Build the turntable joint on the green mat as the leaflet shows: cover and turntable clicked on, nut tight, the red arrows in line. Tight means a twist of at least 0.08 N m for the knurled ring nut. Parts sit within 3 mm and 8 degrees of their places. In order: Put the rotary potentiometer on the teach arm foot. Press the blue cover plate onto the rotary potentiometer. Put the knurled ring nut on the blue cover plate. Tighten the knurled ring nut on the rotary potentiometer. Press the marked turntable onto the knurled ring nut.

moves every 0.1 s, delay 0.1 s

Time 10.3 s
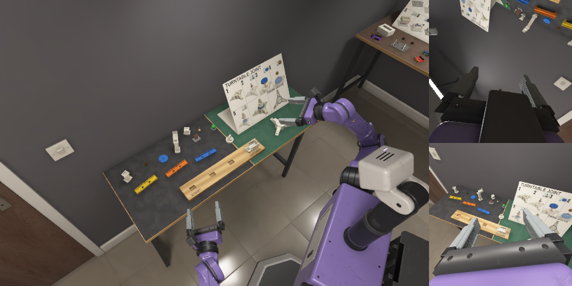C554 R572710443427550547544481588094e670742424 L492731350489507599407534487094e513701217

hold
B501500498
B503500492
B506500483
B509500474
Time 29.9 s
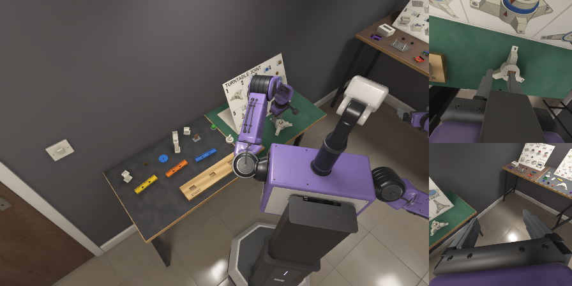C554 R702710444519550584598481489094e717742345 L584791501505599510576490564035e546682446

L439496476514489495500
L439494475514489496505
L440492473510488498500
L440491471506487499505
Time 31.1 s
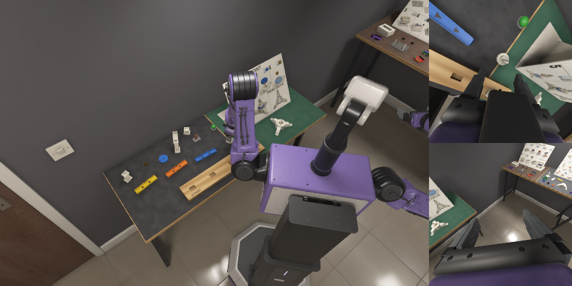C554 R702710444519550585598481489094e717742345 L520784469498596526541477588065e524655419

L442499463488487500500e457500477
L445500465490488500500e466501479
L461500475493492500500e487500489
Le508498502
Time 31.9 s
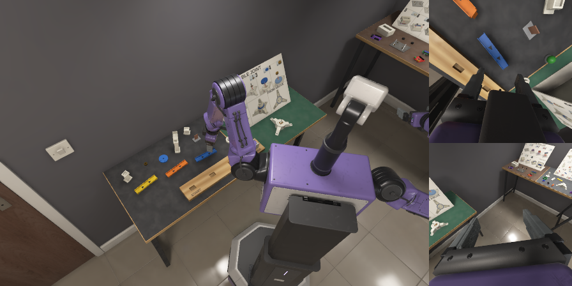C554 R702710444519550584598481489094e717742345 L498783455496599511525490596070e513654412

Le523500510
Le523501510
Le523502510
Le525503511
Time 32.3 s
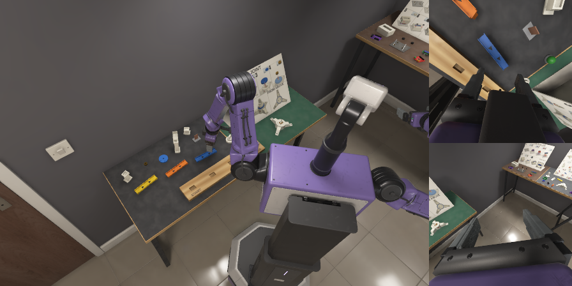C554 R701709444519550584597481489094e717742345 L498783455495599511525491596070e521654416

Le527504512
Le530506513
Le533509514
Le537512515
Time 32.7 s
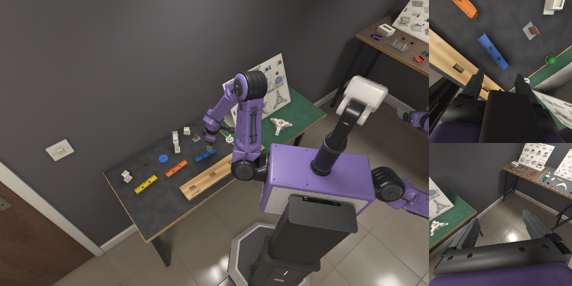C554 R702709444519550584597481489094e717742345 L498783455495599511525491596070e530655420

Le542516517
L499500500e545521518
L485500493500497500500e525518518
L465501482501493501500e494510516
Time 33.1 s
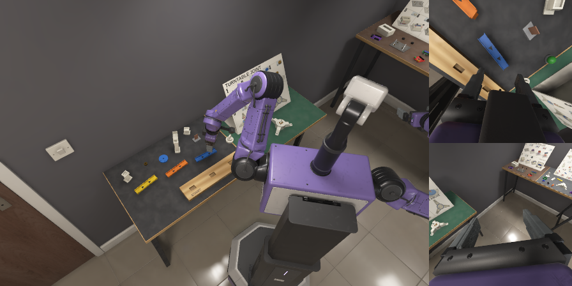C554 R702710444519550584597481489094e717742345 L498783454495599511525491596070e544661426

L448503475502490502500e467501513
L439505471504489504500e456500511
L436505474508489508500e448497503
L436505477511490511500e440494494
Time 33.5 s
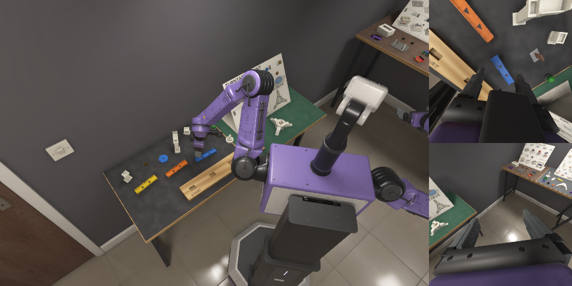C554 R701709444519550584598481489094e717742345 L480784446491599513515488598070e538663431

L437506481511491510500e435497490
L436508483508492506500
L435509491507493501500
L435510499506495497500
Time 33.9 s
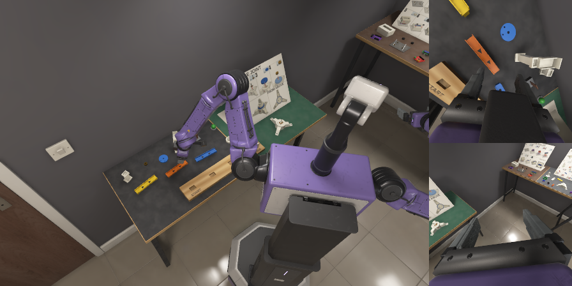C554 R702710444519550585598481489094e717742345 L458786440480595524506477597070e516663429

L444511507505497496500
L455512513504499496500e462524504
L471510512503500497500
L485505508
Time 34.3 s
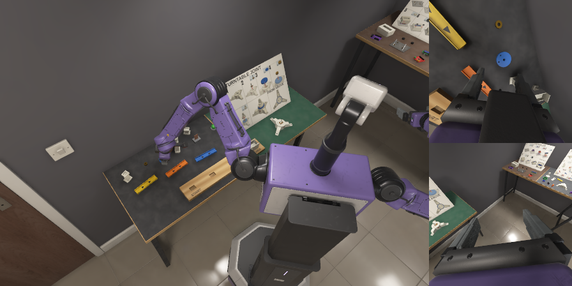C554 R701709444519550585597481489094e717742345 L439790442484594529502471596070e499670429

hold
L499500501500500500500
hold
hold
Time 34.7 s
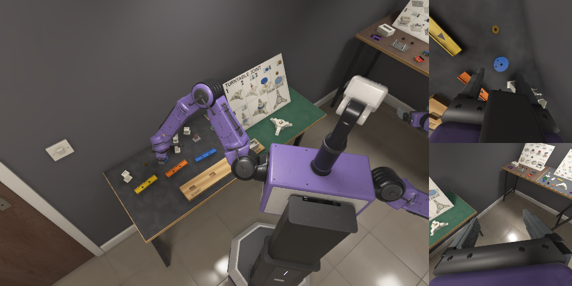C554 R702710444519550584598481489094e717742345 L437791443485594530502470595070e495672429

L499509505495500496497
L499518508490501492493
L498524510486501489500
L498526510485501488500
